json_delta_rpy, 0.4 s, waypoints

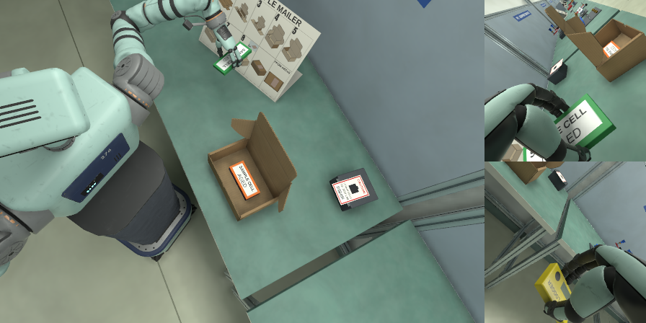R 382 -333 140, 17 0 -99, 69 71 12, 35, tips 12 16 104, 18 63 105, 4 63 106. L 129 521 193, 17 0 -99, -97 17 -16, 51, tips 12 -7 105, 18 -70 105, 4 -71 105. Base. Camera 436 -27 971, -8 34 -94, 82 55 12

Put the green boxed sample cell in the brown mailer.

{"right": {"position": {"x": 0.5, "y": 0.1, "z": -0.1}, "grip": 0.25, "thumb": {"thumb_x": 3.0, "thumb_y": 21.0, "thumb_z": -5.0}, "index": {"index_x": -1.0, "index_y": -12.0, "index_z": -2.0}, "middle": {"middle_x": -0.7, "middle_y": -7.1, "middle_z": -1.6}}, "left": {"position": {"x": 0.3, "y": 0.0, "z": 0.5}, "rotation": {"roll": -0.1, "pitch": -0.2, "yaw": 0.2}, "grip": 0.44, "thumb": {"thumb_x": 2.0, "thumb_y": -22.0, "thumb_z": -3.0}, "index": {"index_x": -0.4, "index_y": 13.1, "index_z": -1.2}, "middle": {"middle_x": 0.0, "middle_y": 8.5, "middle_z": -1.4}}, "base": {"forward": 29.7, "left": -43.3, "turn_left": 14.1}}
